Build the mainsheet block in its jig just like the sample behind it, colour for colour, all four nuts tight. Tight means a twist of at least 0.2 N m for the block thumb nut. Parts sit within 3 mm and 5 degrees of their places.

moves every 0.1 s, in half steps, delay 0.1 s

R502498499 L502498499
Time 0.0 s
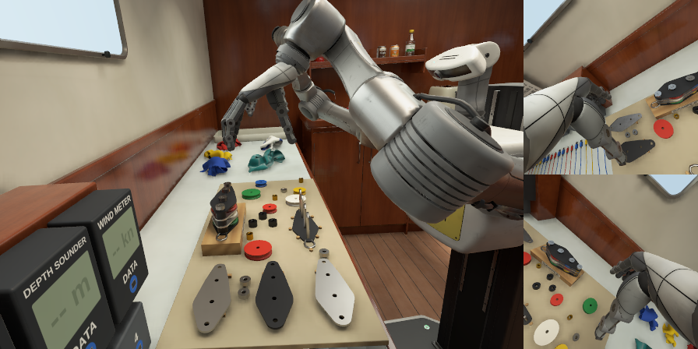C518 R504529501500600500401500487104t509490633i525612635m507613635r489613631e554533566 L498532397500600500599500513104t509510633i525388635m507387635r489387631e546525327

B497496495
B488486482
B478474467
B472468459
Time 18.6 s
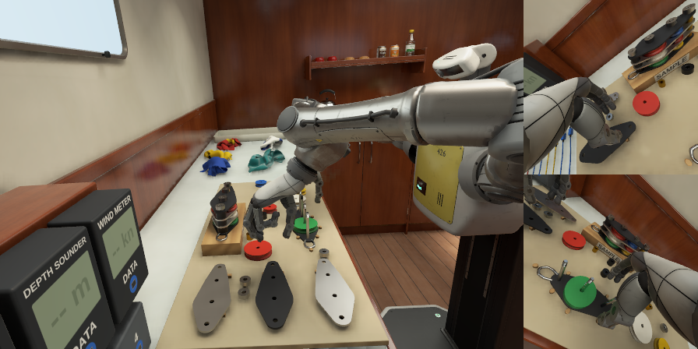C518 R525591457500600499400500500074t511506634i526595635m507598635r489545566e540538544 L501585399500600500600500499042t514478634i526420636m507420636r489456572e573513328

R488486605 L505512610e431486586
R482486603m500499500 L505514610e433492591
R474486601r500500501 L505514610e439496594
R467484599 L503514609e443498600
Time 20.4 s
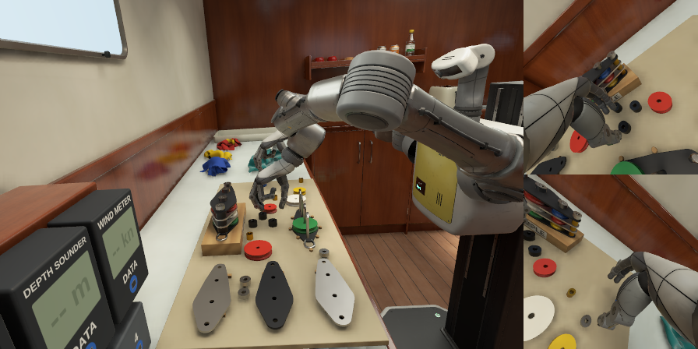C518 R506584515500600500400500500074t511506634i526596635m507597635r489543571e577539590 L502592452500600500600500499042t514478634i526420636m507420636r489456572e546510372

hold
L502500499t500499500i500501500m500501500
L502514499t501496500i500505500m500504500
L503532497t501495500i500506500m500505500
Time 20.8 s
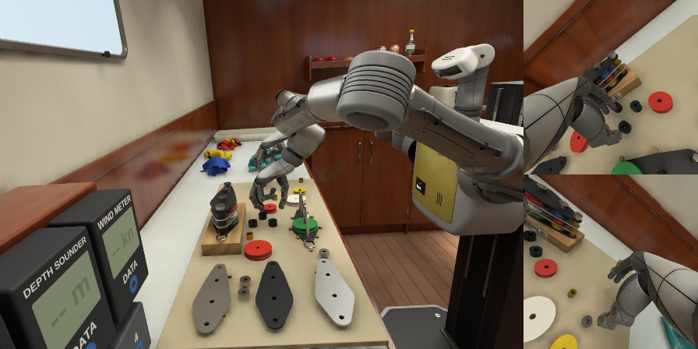C518 R506584515500600500400500500074t511506634i526596635m507597635r489543571e577539589 L502593452500600500600500499041t514478634i526421636m507420635r489456572e546510372

L501544498t501495500i500506500m500505500
L501548498t501496500i500506500m500505500
L502540499t501496500i500506500m500505500
L504526499t501496500i500506500m500505500
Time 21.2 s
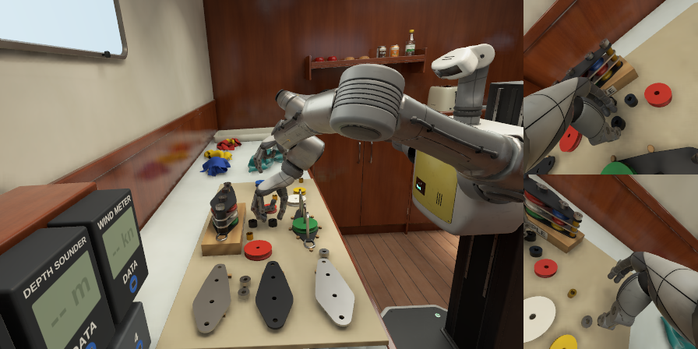C518 R506584515500600500400500500074t511506634i526596635m507597635r489543571e577539589 L501602452500600500600500499028t515472634i526429636m507427636r489456572e543514373

L502512499t501496500i500506500m500505500
Lt500501500i500506500m500505500
Li500501500m500506500
L503500497m500506500
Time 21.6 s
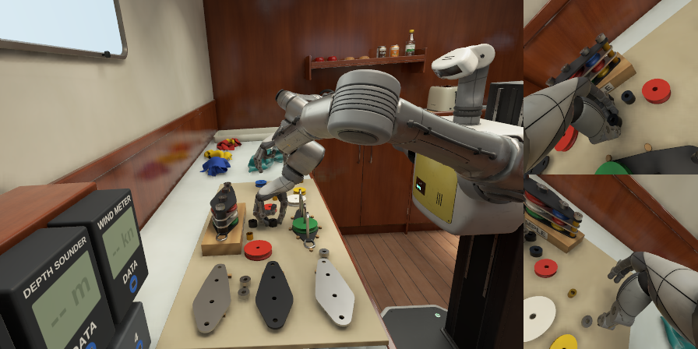C518 R506584515500600500400500500074t511506634i526596635m507597635r489543571e577539589 L501605452500600500600500499022t515471635i526434636m507433636r489456572e542516374

Lt500497500i499504499m500501500
Lt501489498i499508498m500502498r500500499
Lt502483496i498510497m500505497r500500497
L503494497t502483496m500506497
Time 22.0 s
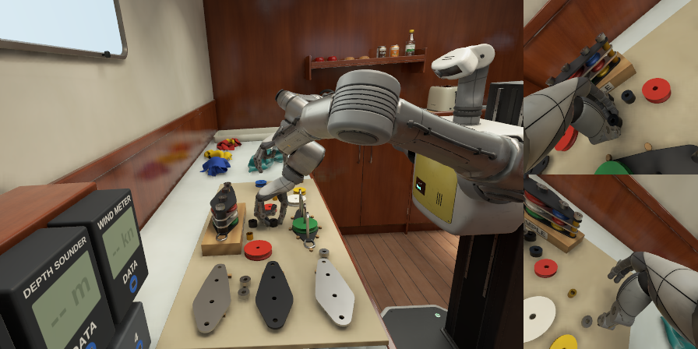C518 R506584515500600500400500500074t511506634i526596635m507597635r489543571e577539589 L502605452500600500600500499020t515471635i526435636m507435635r489456571e542516374

L509478492t501484496i498510497m500506497r500500497
L517460484t501484496r500500497
L536446465t501484496r500500497e530464463
L553440447t501484496r500500497e542456444
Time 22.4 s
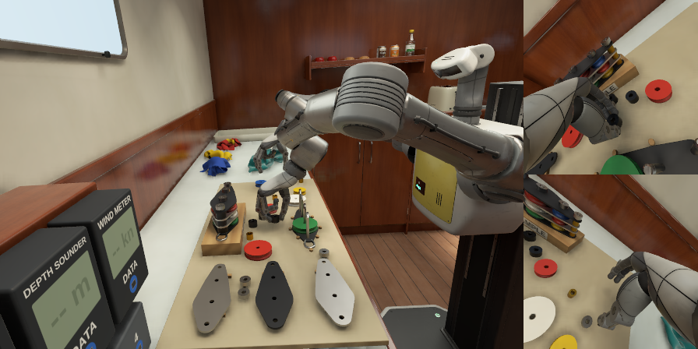C518 R505584515500600500400500500074t511506634i526596635m507597635r489543571e577539589 L504600450500600500600500499018t515470634i526435636m507436635r489456567e544514372

L562434439t501482495i498511497m499506498r500500497
L562434437t502480494i498512496m499507497r500499497
L562436437t502478494m499508497r500499497
L559444440t502479493i497513495
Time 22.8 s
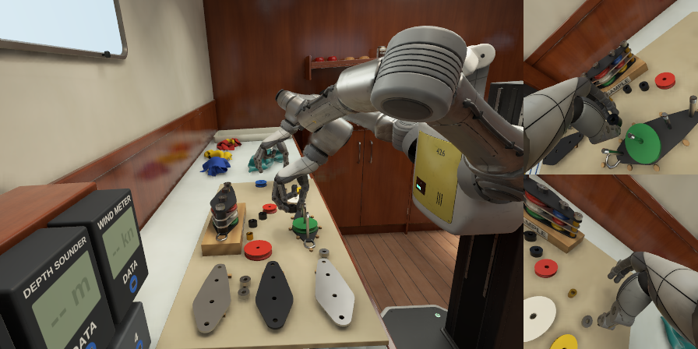C518 R506584515500600500400500500074t511506634i526596635m507597635r489543571e577539589 L517586437499600501600501499018t515469634i527436636m506436635r489456563e555504358

L545474455t502479493r500499498
L526506474t502479493
L512516489t502479493r500499499
Lt502479494r500499499
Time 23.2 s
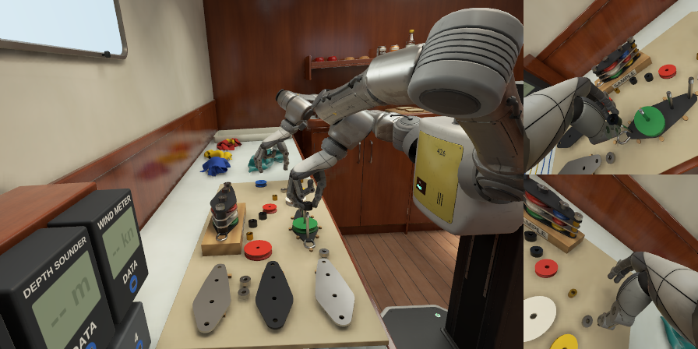C518 R506584515500600500400500500074t511506634i526596635m507597635r489543571e577539589 L525583429500600500600500499017t515469634i526436636m506436635r489455561e563502348

Lt501479494
Lt501479494
Lt501479493
Lt501479493
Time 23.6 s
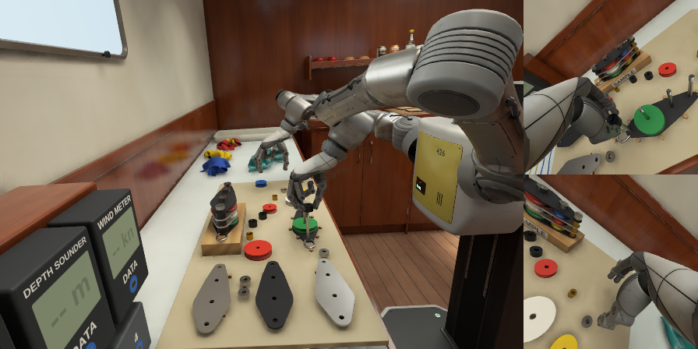C518 R506584515500600500400500500074t511506634i526596635m507597635r489543571e577539589 L525583429500600500600500499017t515469634i526436636m506436635r489454560e563502347

Lt501479493
L501500498t501479494
L501504498t501479494
L500508500t501479494
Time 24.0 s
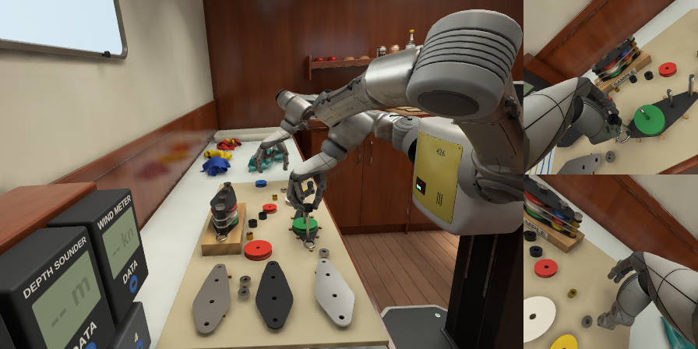C518 R506584515500600500400500500074t511506634i526596635m507597635r489543571e577539589 L525583429500600500600500499017t515469634i526436636m506436635r489454560e563502347

R502498499 L500510500t501479494
L502510499t501479494
L502508499t501479493
L502504499t501479494
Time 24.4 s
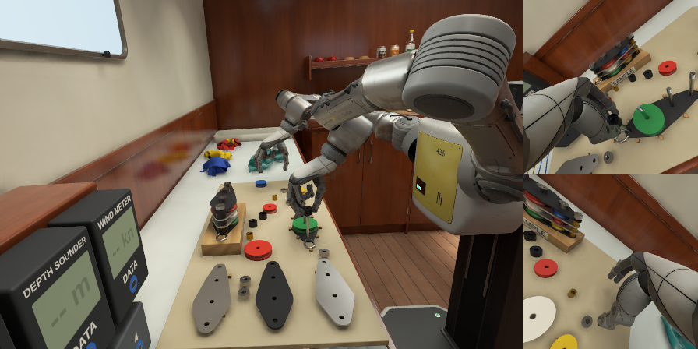C518 R506584515500600500400500500074t511506634i526596635m507597635r489543571e577539589 L524586429500600500600500499017t515469634i526436636m506436635r489454560e562503348

Lt501479494
Lt501479494
Lt501479493i497513495
L502504499t501479493
L502522499t501479493e491506508
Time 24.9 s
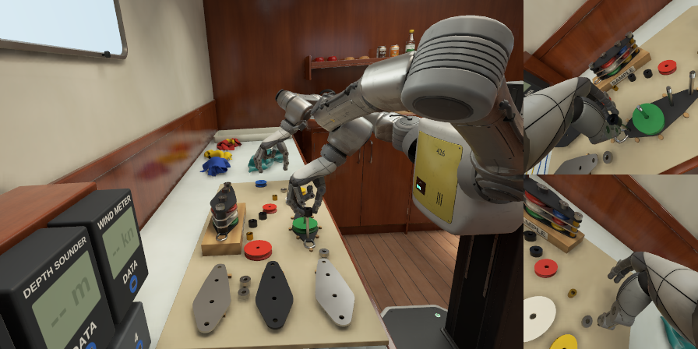C518 R506584515500600500400500500074t511506634i526596635m507597635r489543571e577539589 L524586429500600500600500499017t515469634i526436636m506436635r489454560e561504348

L502542499t500479494e481514513
L502556499t500479494e473524515
L501562498t500479494e468530516
L501556498t500479493
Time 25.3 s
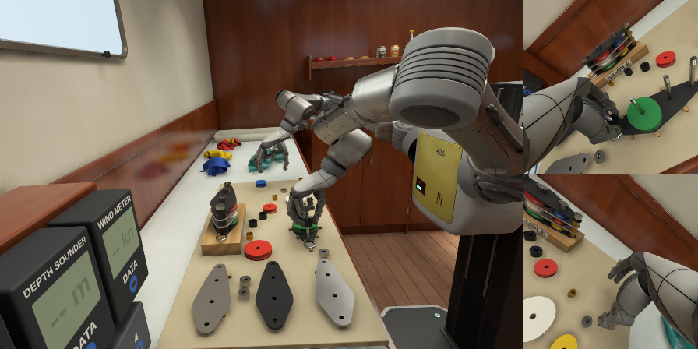C518 R506584515500600500400500500074t511506634i526596635m507597635r489543571e577539589 L524596429500600500600500499017t515469634i526436636m506436635r489454560e558506350

L502538499t500479493
L503518497t500479493m501507497
Lt500479493
Lt500479494
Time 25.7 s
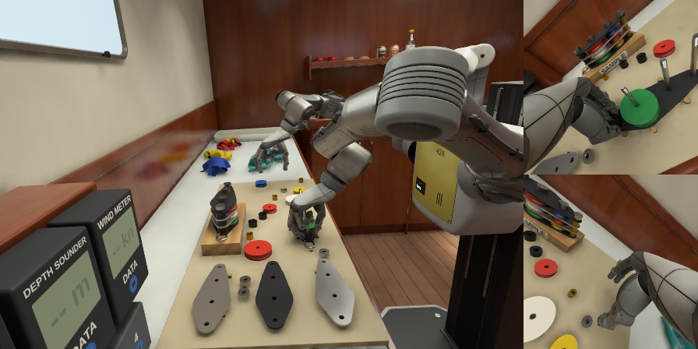C518 R506584515500600500400500500074t511506634i526596635m507597635r489543571e577539589 L524604429500600500600500499017t515469634i526436636m507436635r489454560e554511352

Lt500479494
R502500494t500501500i500498500m500498500 Lt500485496i498510497m499505498
R502508480t501504500i500495500m500494500 L502496499t500496499i499503499m500502499
R501520463t501508500i500491500m500491500 L502494499t500500499i500499500m500499500
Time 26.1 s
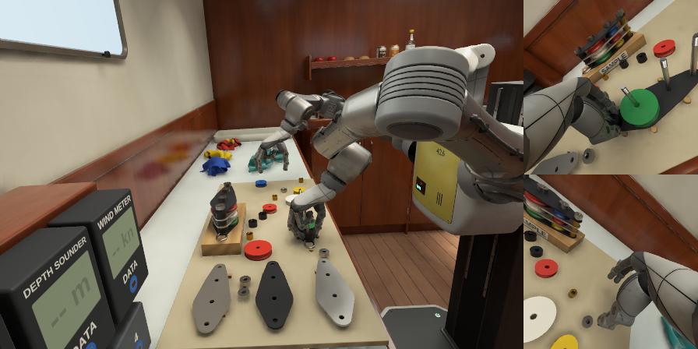C518 R506584514500600500400500500073t511506634i526595635m507596635r489543571e576539589 L524604429500600500600500499018t515470634i526436636m507436635r489454560e554511352

R501530446t502510500i500490500m500490500 L501486496t500501500
R502534438t502511500i500489500m500489500 L501478488i500499500m500499500
R501528446t502510500i500489500m500489500 L506478460t500501500m500499500
R503518463t502510500i500495500m500495500 L510482432499500502500t500502500i499498500m500497500
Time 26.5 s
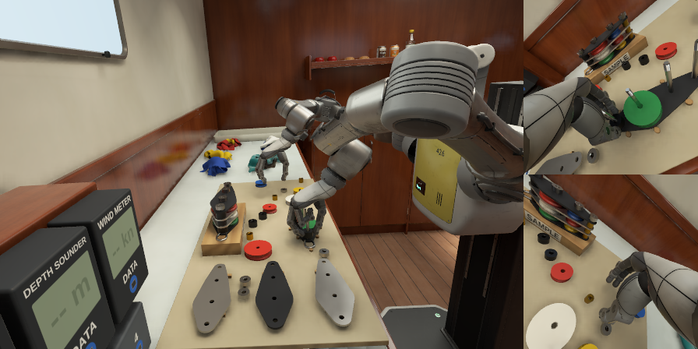C518 R505591503500600500400500500049t513518634i526583636m507583636r489543571e568542584 L524600427500600500600500499022t515472634i527433637m507434635r489454560e555510351

R504506480t500502500i500495500m500495500 L512484412t499506500i499492499m500491500r500501504
Rt500503500 L510486403t499508500i499488499m500489500r500501506e577508408
R502498499500502500500t500501500i500498500m500498500 L511486401499500502500t498509500i500487499m500487500r500501507e587512409
Rt501509498i500495499m500496498r500500498 L510486403t498510500i500488500m500488500r500501506e595520413
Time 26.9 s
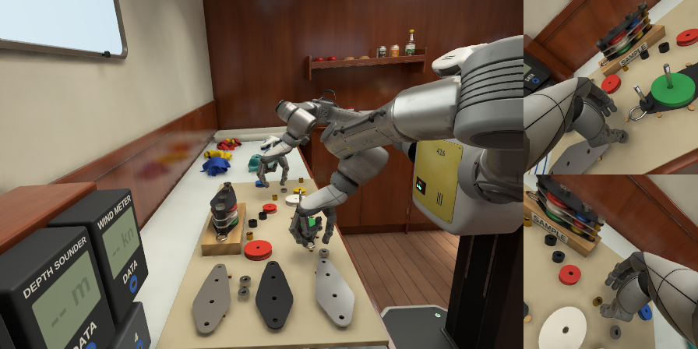C518 R506593500500600500400500501037t514523634i526576636m507576636r489543571e564543581 L526597408499600500600501499038t514478634i525424635m507424635r489455565e569510333

Rt500502500i500499500m500499500r499500500 L510486403t498511500i500489500m500489500r500502505e599528419
Rr500500501 L510486403500500500500t498511500i500489500m500489500e603532426
Ri500502500r500500501 L510486403t498511500i500489500m500489500r500501502e605534433
Ri500501500m500501500 L510488409499500502500t498511500i500489500m500489500
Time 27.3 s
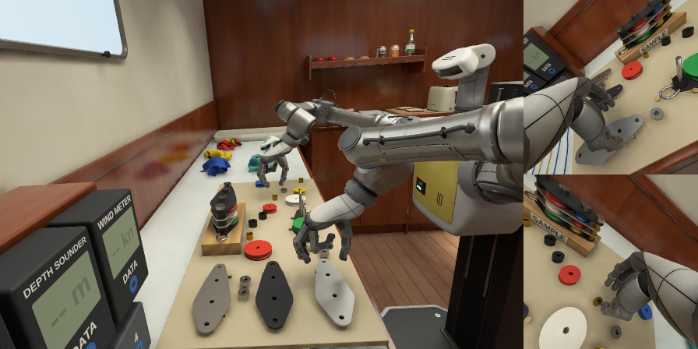C518 R506593499500600500400500501032t515526634i526575635m507575635r489543571e564543581 L528595387498600500600502499065t512491634i526410635m507410635r489457571e592516315

L508490429t498511500i500489500m500489500
L506494452
L502496478t500503500
Lt500499500
